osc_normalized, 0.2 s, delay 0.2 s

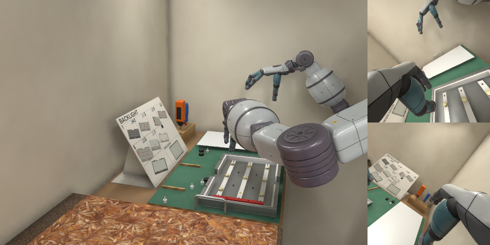R 585 -482 275, 38 3 -93, 92 8 38, 119, tips 21 -14 152, 30 130 154, 6 130 155. L 665 -117 122, 14 -23 -96, -27 93 -26, 36, tips 21 -30 153, 29 -86 155, 6 -87 154. Base. Camera 444 1195 599, 30 -91 -28, -95 -31 -1

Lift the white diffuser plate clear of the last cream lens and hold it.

[0.000, 0.000, 0.000, 0.000, 0.000, 0.000, -1.00, 0.000, 0.000, 0.000, 0.000, 0.000, 0.000, 0.000, 0.000, 0.000, 0.006, -0.248, -0.017, -0.117, 0.000, -0.099, 0.50, 0.003, -0.042, -0.003, 0.000, 0.032, -0.003, -0.005, 0.009, -0.004, 0.000, 0.000, 0.000]
